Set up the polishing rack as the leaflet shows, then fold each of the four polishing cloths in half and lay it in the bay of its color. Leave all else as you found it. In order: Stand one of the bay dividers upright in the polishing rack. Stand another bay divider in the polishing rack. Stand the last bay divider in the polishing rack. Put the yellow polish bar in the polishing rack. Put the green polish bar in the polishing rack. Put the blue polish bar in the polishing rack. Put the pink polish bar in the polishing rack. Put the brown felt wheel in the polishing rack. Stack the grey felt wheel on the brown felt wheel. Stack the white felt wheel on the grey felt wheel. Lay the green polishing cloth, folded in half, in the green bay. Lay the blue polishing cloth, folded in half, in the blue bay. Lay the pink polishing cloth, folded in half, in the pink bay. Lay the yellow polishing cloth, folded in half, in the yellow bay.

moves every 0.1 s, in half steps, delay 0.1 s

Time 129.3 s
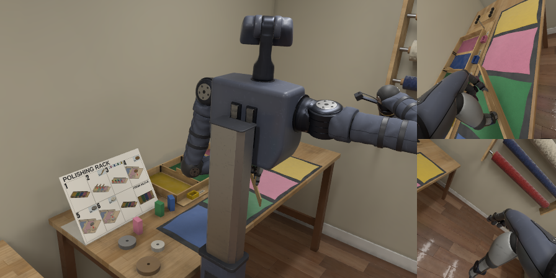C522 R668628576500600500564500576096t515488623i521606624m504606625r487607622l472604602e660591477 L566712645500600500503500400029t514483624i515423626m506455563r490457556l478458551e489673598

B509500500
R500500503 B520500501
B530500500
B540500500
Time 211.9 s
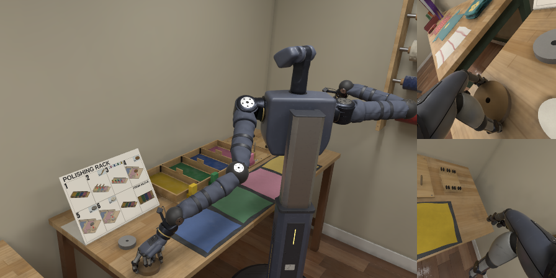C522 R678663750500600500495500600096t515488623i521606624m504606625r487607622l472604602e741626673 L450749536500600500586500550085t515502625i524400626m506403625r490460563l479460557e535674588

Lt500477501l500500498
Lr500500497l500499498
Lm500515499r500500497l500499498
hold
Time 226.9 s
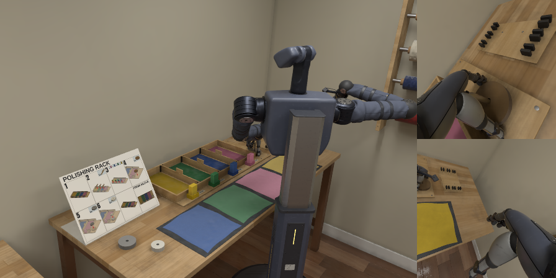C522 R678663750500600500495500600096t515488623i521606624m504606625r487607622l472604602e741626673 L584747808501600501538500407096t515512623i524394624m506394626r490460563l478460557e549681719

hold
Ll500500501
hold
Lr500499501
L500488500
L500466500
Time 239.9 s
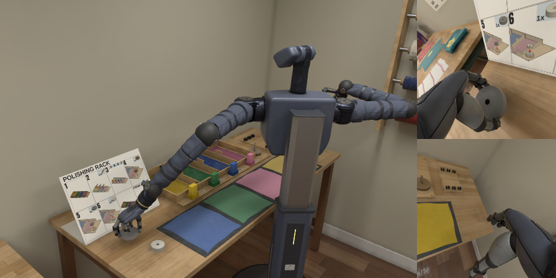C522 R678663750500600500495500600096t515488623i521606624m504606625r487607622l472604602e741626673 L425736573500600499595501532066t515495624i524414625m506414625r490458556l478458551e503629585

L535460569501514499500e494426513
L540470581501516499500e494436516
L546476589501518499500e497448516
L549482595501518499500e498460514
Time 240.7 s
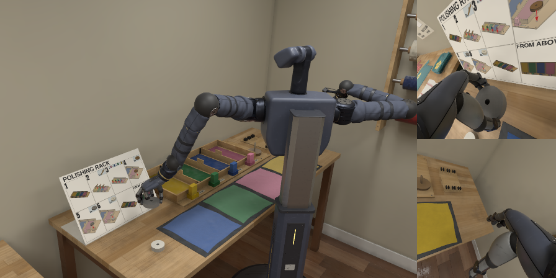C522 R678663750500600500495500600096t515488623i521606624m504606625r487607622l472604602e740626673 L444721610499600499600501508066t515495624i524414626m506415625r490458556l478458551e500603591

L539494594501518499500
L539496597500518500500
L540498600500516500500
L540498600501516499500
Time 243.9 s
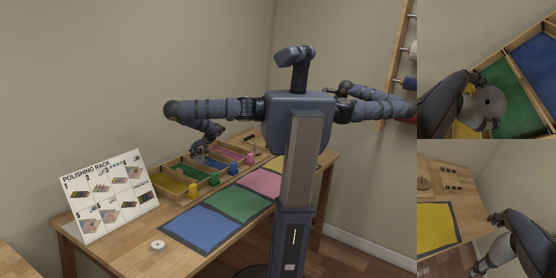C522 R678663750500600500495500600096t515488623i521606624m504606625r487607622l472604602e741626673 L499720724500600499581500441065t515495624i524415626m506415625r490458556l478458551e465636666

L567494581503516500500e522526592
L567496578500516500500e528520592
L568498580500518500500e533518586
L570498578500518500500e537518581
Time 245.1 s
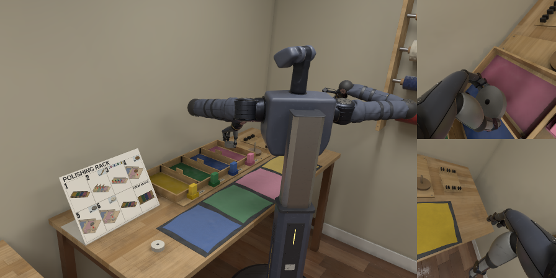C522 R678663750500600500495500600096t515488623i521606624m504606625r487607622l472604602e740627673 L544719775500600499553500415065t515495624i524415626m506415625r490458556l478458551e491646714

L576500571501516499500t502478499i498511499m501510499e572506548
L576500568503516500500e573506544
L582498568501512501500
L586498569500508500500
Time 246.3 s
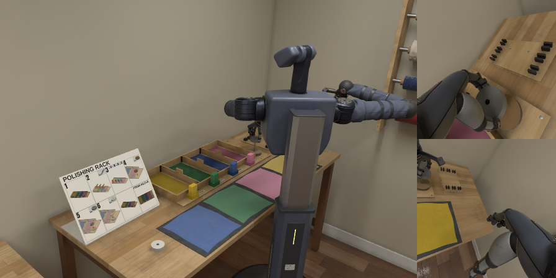C522 R678663750500600500495500600096t515488623i521606624m504606625r487607622l472604602e741626673 L585725811500600500538500408065t516495625i524415625m506415626r490458556l478458551e538652734

hold
L500502494
L498502490
L498504490
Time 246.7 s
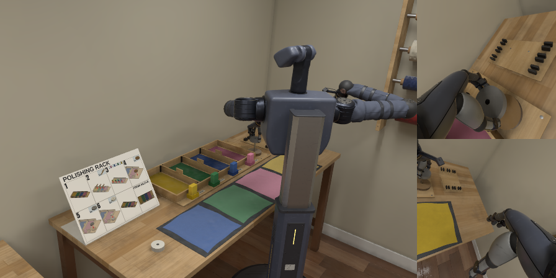C522 R678663750500600500495500600096t515488623i521606624m504606625r487607622l472604602e741626673 L585725810500600500538500408065t516495625i524415625m506415626r490458556l478458551e537652734

L501506493t500478498
L503508497
L503508500
L500510500
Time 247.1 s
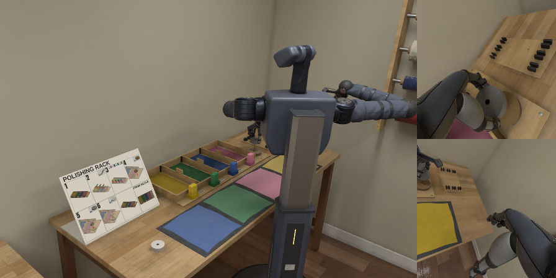C522 R678663750500600500495500600096t515488623i521606624m504606625r487607622l472604602e741626673 L585727809500600500538500408065t515495624i524415625m506415626r490458556l478458551e537653733

L499510499
L500510500
L500510500
L500510500
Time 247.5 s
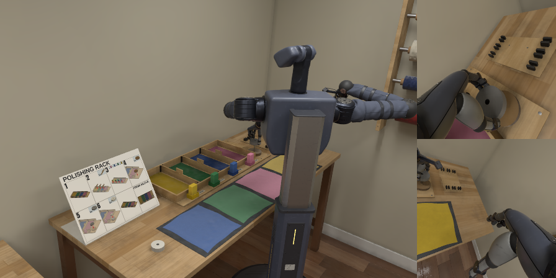C522 R678663750500600500495500600096t515488623i521606624m504606625r487607622l472604602e741626673 L585729809500600500538500408065t515495624i524415625m506415626r490458556l478458551e538655733

L499510499
L499510499
L497512500
L500512500
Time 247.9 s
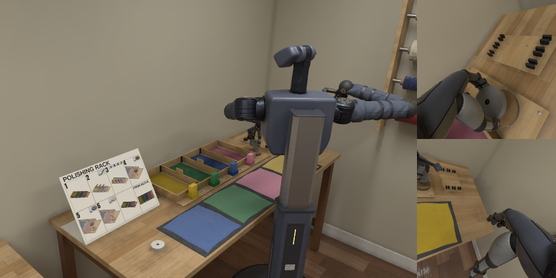C522 R678663750500600500495500600096t515488623i521606624m504606625r487607622l472604602e741626673 L585731809500600500538500408065t515495624i524415625m506415626r490458556l478458551e538656732

L500510500
L499510499
L499510499
L497510500
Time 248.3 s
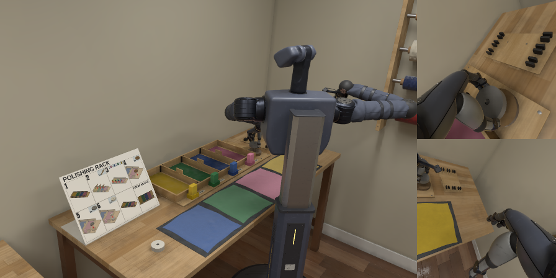C522 R678663750500600500495500600096t515488623i521606624m504606625r487607622l472604602e741626673 L584734808500600500538500408065t515495624i524415625m506415626r490458556l478458551e539657732

L500510500
L500510500
L500510500
L500510500
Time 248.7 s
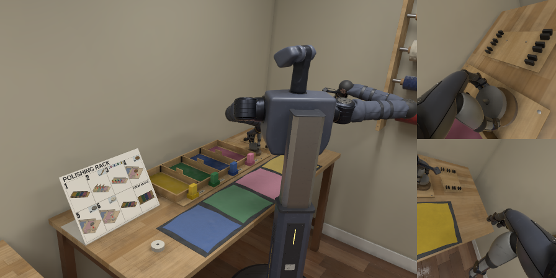C522 R678663750500600500495500600096t515488623i521606624m504606625r487607622l472604602e741626673 L584736809500600500538500408065t515495624i524415625m506415626r490458556l478458551e540658732

L500510500
L500510500
L500510500
L500510500
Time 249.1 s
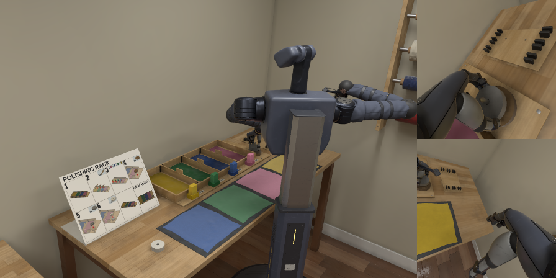C522 R678663750500600500495500600096t515488623i521606624m504606625r487607622l472604602e741626673 L584739809500600500538500408065t515495624i524415625m506415626r490458556l478458551e542660731

L500510500
L501510499
L503510500
L500510500
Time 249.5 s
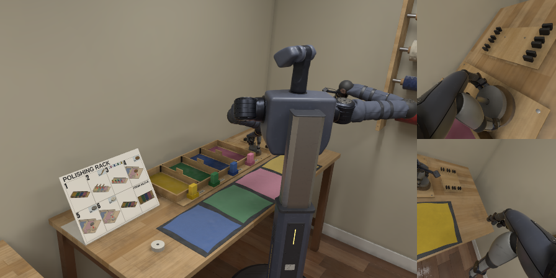C522 R678663750500600500495500600096t515488623i521606624m504606625r487607622l472604602e741626673 L584741809500600500538500408065t515495624i524415625m506415626r490458556l478458551e543661731

L499508499
L499504499
hold
hold
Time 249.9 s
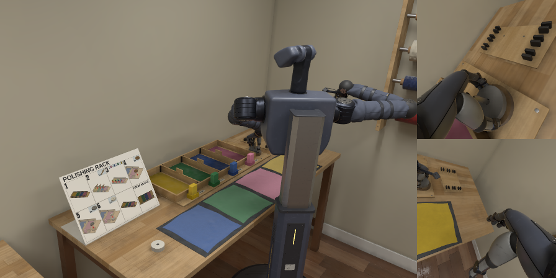C522 R678663750500600500495500600096t515488623i521606624m504606625r487607622l472604602e741626673 L585742809500600500538500408068t515497624i524414625m506414626r490458556l478458551e543662730

Lt500489500i499506500m500505500
Lt500501500i500501500m500501500
Lt500502500i500498500m500499500
Lt500503500i500497500m500497500
Lt500503500i500496500m500496500
L500502500t500507500i500491500m500490500r500501502l500501501
Lt500508500i500489500m500488500r500503503l500500503
L500500500m500489499r500502506l500501503
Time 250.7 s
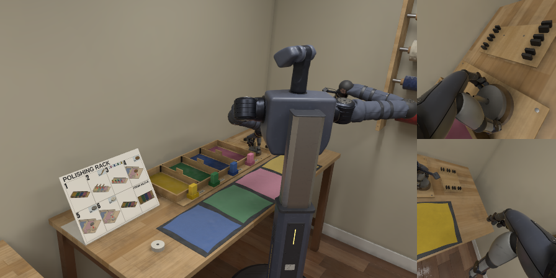C522 R678663750500600500495500600096t515488623i521606624m504606625r487607622l472604602e741626673 L585743809500600500538500408080t515502624i524407625m506407626r490458557l478459551e544662730

Lt500502500m500495499r500501504l501502506
Lm500499499r500500503
Lm500501500r500500502l500500503
Lr500500502l500500502
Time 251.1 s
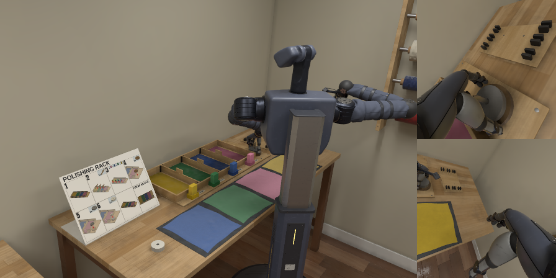C522 R678663750500600500495500600096t515488623i521606624m504606625r487607622l472604602e741626673 L585743809500600500538500408091t515506624i524400625m506400625r490460562l479460558e544662730

Lr500500502
Lr500500502
Lr500500502
Lr500500502l500501501
hold
hold
L500498500
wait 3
L501480499
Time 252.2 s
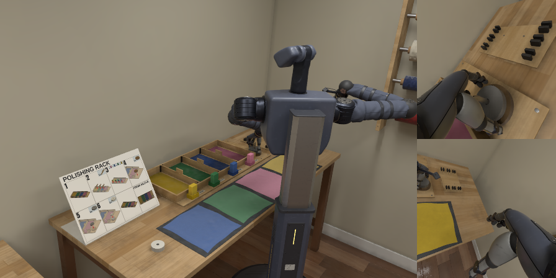C522 R678663750500600500495500600096t515488623i521606624m504606625r487607622l472604602e741626673 L585742809500600500538500408090t515506624i524400625m506401625r490460566l478461560e544662730

L503456500e478472513
L501424499e466454518
L494406492e453448514
L470414476e429452504
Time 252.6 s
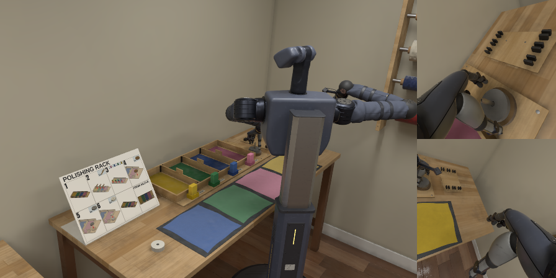C522 R678663750500600500495500600096t515488623i521606624m504606625r487607622l472604602e741627673 L585733808500600500538500408090t515506624i524400625m506401625r490460566l478461560e539656733

L447440458e412464494
L426468447499496499500e404478481
L414490440499490499500e406488470
L410498433499486501500e409494464
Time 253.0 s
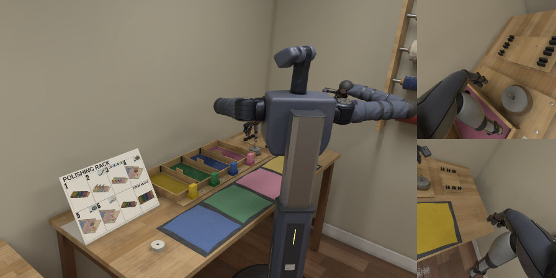C522 R678663750500600500495500600096t515488623i521606624m504606625r487607622l472604602e741626673 L575719800501600501540501408090t515506624i524400625m506401625r490460566l478461560e521648731

L411502428499484501500e414494458
L417500428497484500500e420494455
L419498428497486500500e424492450
L418500427499486499500e426494445
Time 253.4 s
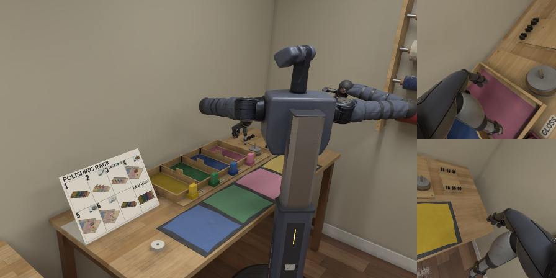C522 R678663750500600500495500600096t515488623i521606624m504606625r487607622l472604602e741626673 L556718785500600501550500413090t515506624i524400625m506401625r490460566l478461560e502646722

L418500424500484500500e427490440
L418502421499484501500e433490437
L421502424497486500500e438490431
L423500424497486500500e442488427
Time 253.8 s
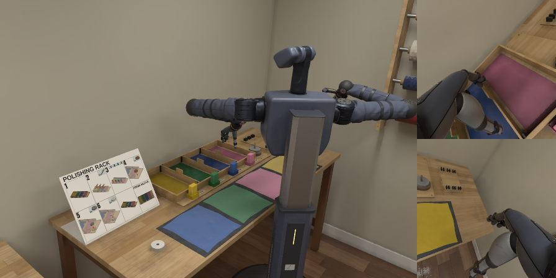C522 R678663750500600500495500600096t515488623i521606624m504606625r487607622l472604602e740627673 L538718768500600501559501419090t515506624i524400625m506401625r490460566l478461560e486645709

L426500421500484500500e446486425
L430502419500484500500
L433502419499486501500
L432502420499486501500
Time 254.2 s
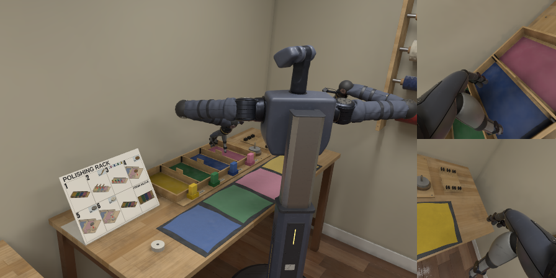C522 R678663750500600500495500600096t515488623i521606624m504606625r487607622l472604602e741626673 L519718748500600501569500428090t515506624i524400625m506401625r490460566l478461560e471641687

L430504419499484499500
L432504417499484499500
L432502417499486501500
L431502415499486501500
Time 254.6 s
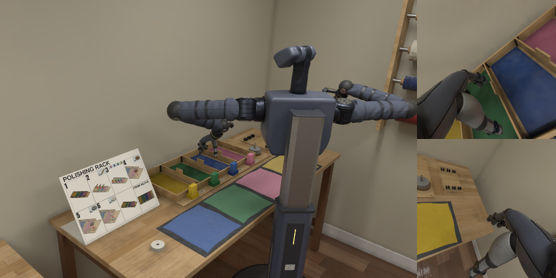C522 R678663750500600500495500600096t515488623i521606624m504606625r487607622l472604602e741626673 L506719732501600500576500435090t515506624i524400625m506401625r490460566l478461560e466637671

L433502413500484500500
L437500411500486500500
L443498417500486500500
L465498450
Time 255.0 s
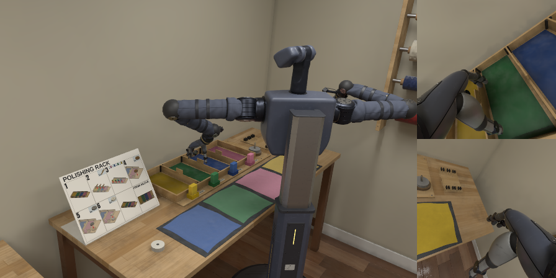C522 R678663750500600500495500600096t515488623i521606624m504606625r487607622l472604602e741626673 L491719713500600500583500444090t515506624i524400625m506401625r490460566l478461560e464629649

hold
L499500501
hold
L497500495500498500500e501504490
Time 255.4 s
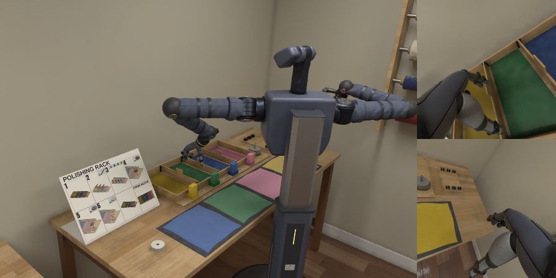C522 R678663750500600500495500600096t515488623i521606624m504606625r487607622l472604602e741626673 L487719706500600500585500447090t515506624i524400625m506401625r490460566l478461560e465625642

L479498457500492500500
L459498417499486501500
L450500399499484501500
L450502399500486500500
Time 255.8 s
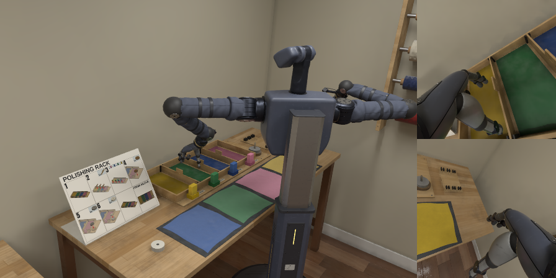C522 R678663750500600500495500600096t515488623i521606624m504606625r487607622l472604602e740626673 L482719697500600500588500452090t515506624i524400625m506401625r490460566l478461560e467621634

L456502402500486500500e538452421
L461500403500484500500
L462502404500484500500
L462504402500486500500
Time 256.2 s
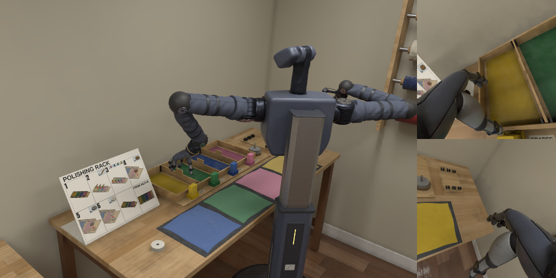C522 R678663750500600500495500600096t515488623i521606624m504606625r487607622l472604602e740626673 L471719672500600500593500464090t515506624i524400625m506401625r490460566l478461560e477608614

L468504401500486500500
L472504400499484499500
L476506401500484500500
L479506401500486500500e538480467
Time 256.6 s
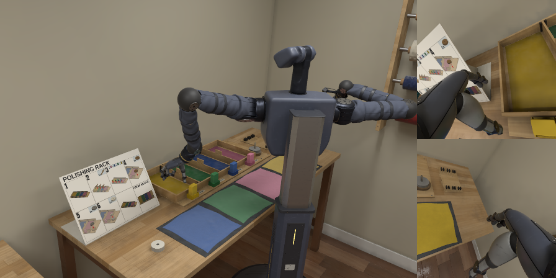C522 R678663750500600500495500600096t515488623i521606624m504606625r487607622l472604602e740626673 L464720650500600500597500475090t515506624i524400625m506401625r490460566l478461560e488603602

L479504398500486500500e535480473
L479502395499486501500e545488462
L484504392500484500500e554496454
L492504386500484500500e550496462
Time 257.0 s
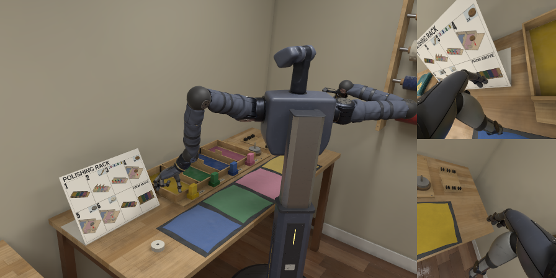C522 R678663750500600500495500600096t515488623i521606624m504606625r487607622l472604602e740626673 L460721630500600500599500484090t515506624i524400625m506401625r490460566l478461560e495600597

L494504387500486500500e530494481
L494504417499488499500e508494497
L495502463e499496501
hold
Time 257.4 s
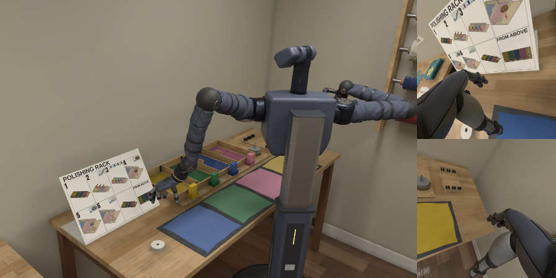C522 R678663749500600500495500600096t515488623i521606624m504606625r487607622l472604602e741626673 L459722607500600500600500495090t515506624i524400625m506401625r490460566l478461560e502599592

hold
hold
B500500501
B500500507
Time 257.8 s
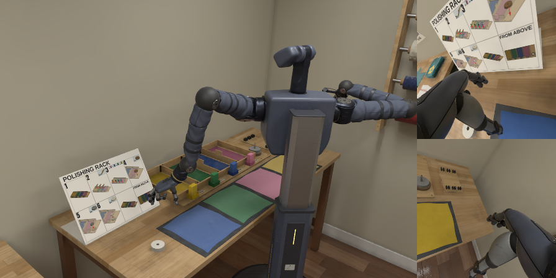C522 R678663750500600500495500600096t515488623i521606624m504606625r487607622l472604602e741626673 L458722607501600500600499496090t515506624i524400625m506401625r490460566l478461560e502599592

B500500520
L499500499 B500500535
R496500502 B500500548
B500500557
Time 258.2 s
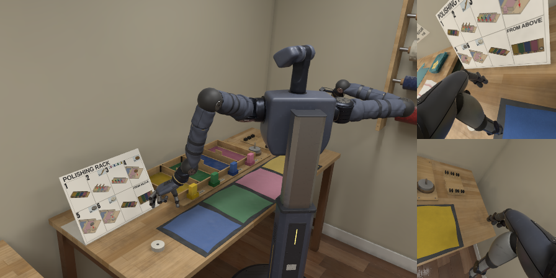C522 R669663755500600500487500599096t515488623i521606624m504606625r487607622l472604602e737626686 L461722595501600499600500503090t515506624i524400625m506401625r490460566l478461560e507599582

B500500565
B500500570
L500500497 B500500572
B500500570
